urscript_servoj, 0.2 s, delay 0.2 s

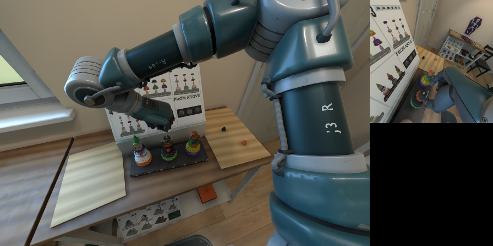R joints 132 11 -112 106 -68 105 -3, 444 -17 991, 24 1 -97, -3 -100 -2, 20, tips 15 22 124, 15 72 125, 6 43 74, -10 41 66, -22 39 59. Torso joints 554. Base. Head -14 43. Camera 133 -22 1281, 71 -18 -68, -25 -97 0
servoj([2.3082, 0.1883, -1.9553, 1.8561, -1.1876, 1.8295, -0.0451])
rq_move(201)
set_thumb([0.015, 0.022, 0.124])
set_index([0.015, 0.072, 0.125])
set_middle([0.006, 0.043, 0.074])
set_ring([-0.010, 0.041, 0.066])
set_little([-0.022, 0.039, 0.059])
set_torso([0.554])
set_base([0.000, 0.000, 0.0000])
set_head([-0.2508, 0.7519])

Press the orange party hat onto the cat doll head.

servoj([2.4120, 0.4381, -2.0980, 2.0509, -1.2718, 1.7739, -0.1502])
rq_move(200)
set_middle([0.006, 0.044, 0.073])
set_little([-0.021, 0.039, 0.059])
